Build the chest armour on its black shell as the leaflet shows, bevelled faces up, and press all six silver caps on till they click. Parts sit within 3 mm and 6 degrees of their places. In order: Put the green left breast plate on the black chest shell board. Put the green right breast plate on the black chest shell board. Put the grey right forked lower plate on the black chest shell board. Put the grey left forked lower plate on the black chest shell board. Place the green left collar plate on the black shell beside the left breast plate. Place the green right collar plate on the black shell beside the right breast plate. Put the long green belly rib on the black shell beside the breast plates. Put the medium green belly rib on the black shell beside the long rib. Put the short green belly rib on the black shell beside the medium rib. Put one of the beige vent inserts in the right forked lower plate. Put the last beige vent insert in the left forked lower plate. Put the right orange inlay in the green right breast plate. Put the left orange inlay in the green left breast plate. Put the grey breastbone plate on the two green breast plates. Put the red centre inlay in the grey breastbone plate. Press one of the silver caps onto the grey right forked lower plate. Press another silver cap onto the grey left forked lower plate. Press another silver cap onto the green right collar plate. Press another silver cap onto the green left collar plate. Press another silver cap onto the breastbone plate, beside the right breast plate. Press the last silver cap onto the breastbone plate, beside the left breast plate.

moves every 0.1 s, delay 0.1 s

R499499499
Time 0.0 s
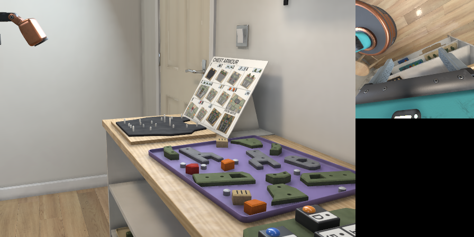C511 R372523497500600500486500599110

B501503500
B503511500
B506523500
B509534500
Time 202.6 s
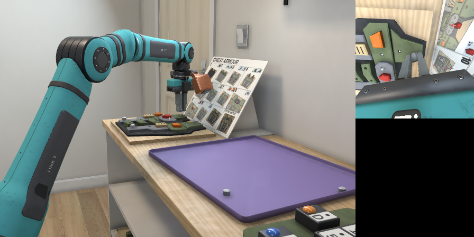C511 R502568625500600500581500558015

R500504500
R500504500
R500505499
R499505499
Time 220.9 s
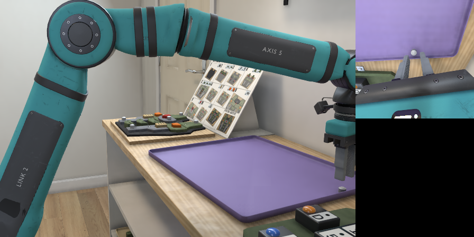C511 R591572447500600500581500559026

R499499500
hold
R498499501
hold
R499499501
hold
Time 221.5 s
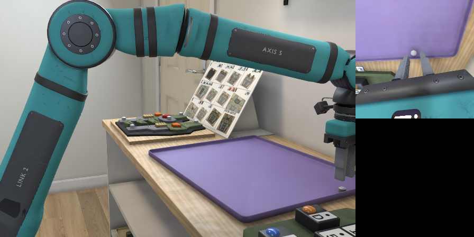C511 R590572447500600500581500559026

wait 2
R497500499
R496502498
R496505497
R497508498
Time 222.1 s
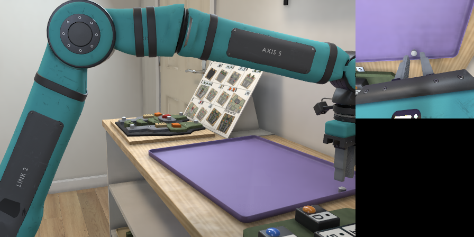C511 R590572447500600500581500559026

R497512498
R498515499
R499514500
R499510500
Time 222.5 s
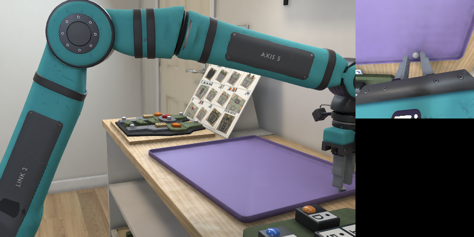C511 R589577446500600500581500559026

R499505500
R499502500500499500481
hold
hold
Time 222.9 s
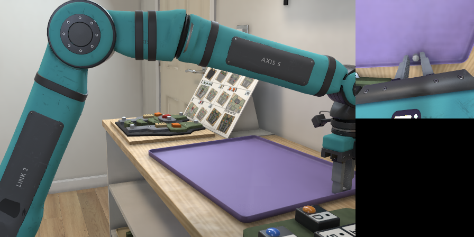C511 R589580447500600500580500559016

hold
R499498500
R499491500
R499481500
R497465503
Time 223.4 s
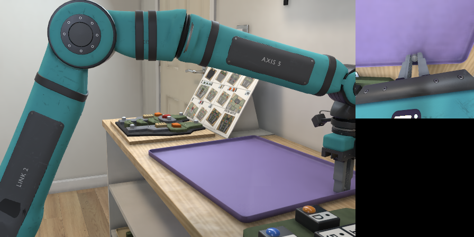C511 R589577447500600500580500560015

R493454508
R483452525
R472458542
R462472557500500500500
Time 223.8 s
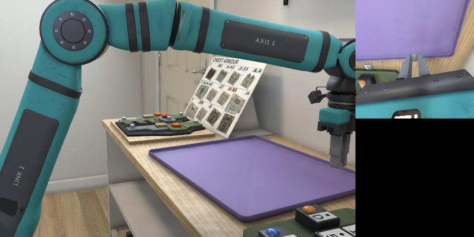C511 R585562454500600500580500560015

R457486564
R455495567
R454498568
R454499568
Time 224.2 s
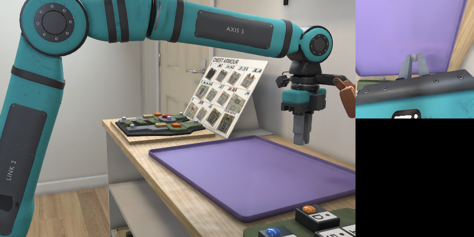C511 R570559477500600499580500559015

R454499568
R454499568501501500500
R454500568
R454499569
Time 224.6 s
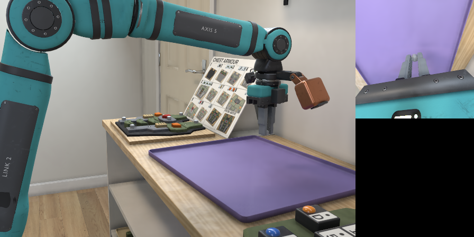C511 R554559501501600500581500559015

R455500569
R455499568
R454499568
R454499568
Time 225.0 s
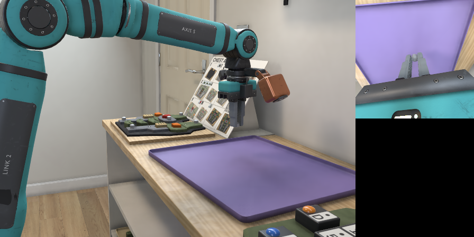C511 R538559525501600499581500559015

R454499568
R455499568
R455499568
R455499568
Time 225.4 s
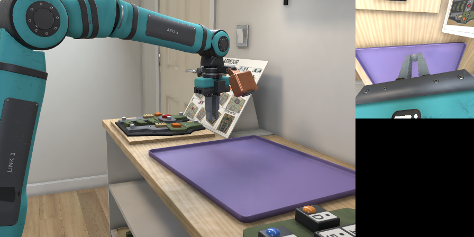C511 R522559549501600500581500559015

R455499568
R454499568501501501500
R454499568
R454499568
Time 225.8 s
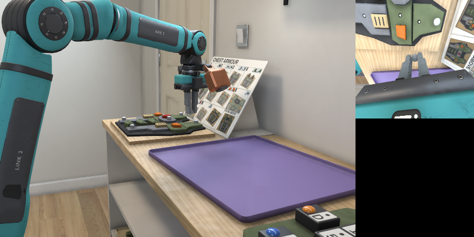C511 R506559573500600500581500558015

R455499567
R457501565
R460502560
R467507550
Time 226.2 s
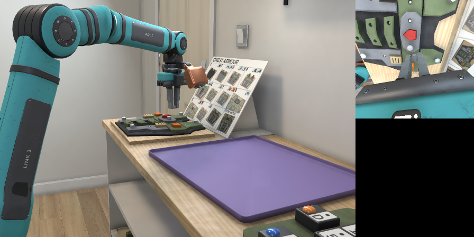C511 R491559596500600500582500558015

R474511538
R484514523
R492514510
R497509502
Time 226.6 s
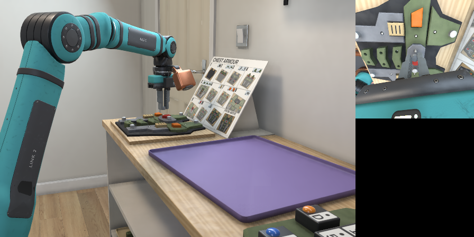C511 R484564607500600500581500558015

hold
hold
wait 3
R500498498
hold
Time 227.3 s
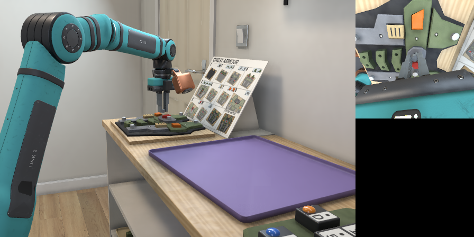C511 R484565607500600500581500558015

hold
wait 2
R500500500
R500502501
R500504501
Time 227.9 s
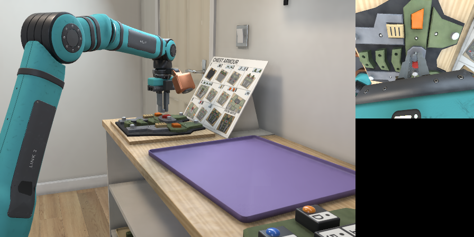C511 R485565607500600500581500558015

R499505500
R499505499
R499505499
R500505499
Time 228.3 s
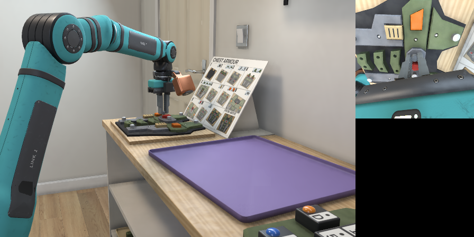C511 R485567607500600500581500558015

R499506499
R499506499
R499506499
hold
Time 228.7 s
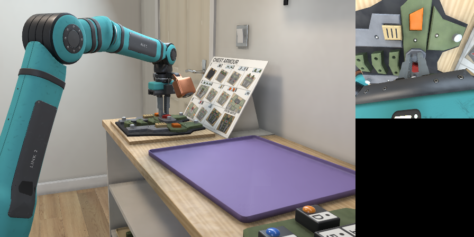C511 R485569607500600501582500558015

hold
R498503499
R498501499
R498499499
R498496499
hold
R498496499500500500500
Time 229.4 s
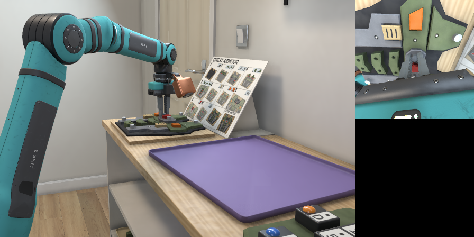C511 R485569607500600500582500558015

hold
hold
hold
R499498499
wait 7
R499498499500500500514
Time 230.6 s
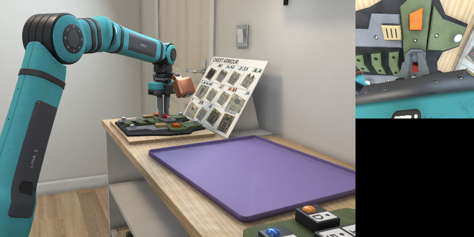C511 R485569607500600500582500558015

R499498499500500500512
hold
R499493499
R499484498
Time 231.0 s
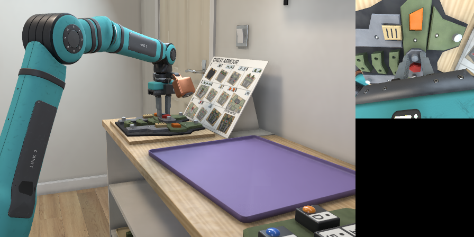C511 R485568607500600500582500558027

R497471493
R493460487
R490456480
R487459475500500500540
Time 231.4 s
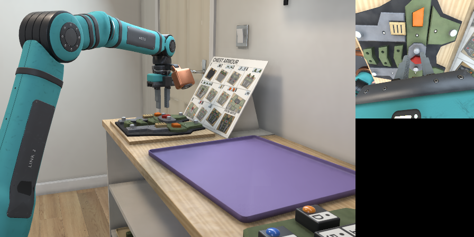C511 R483557604500600500582500558027

R488470475500500500540
R489479479500500500540
R493488486500500500540
R496493493500500500540
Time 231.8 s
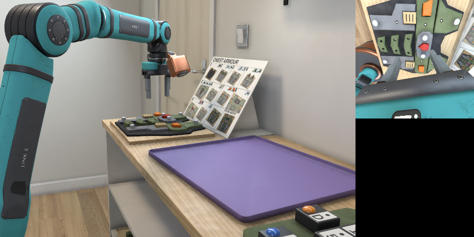C511 R480549596500600500582500558092

R498497497
hold
hold
hold
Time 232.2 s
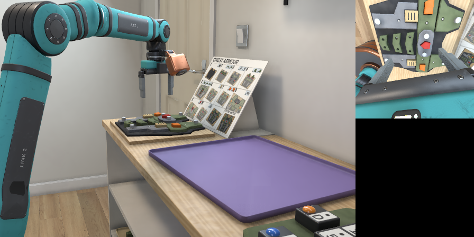C511 R479548596500600500582500558110

hold
hold
hold
hold
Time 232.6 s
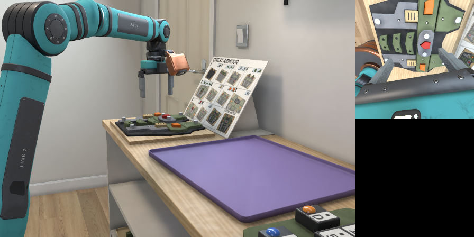C511 R479548596500600500582500558110

hold
hold
hold
hold
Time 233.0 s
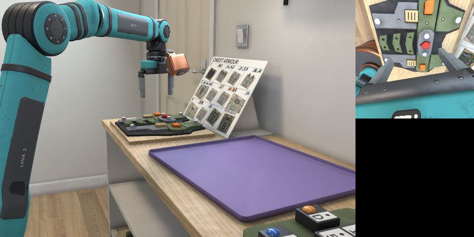C511 R479548596500600500582500558110

done
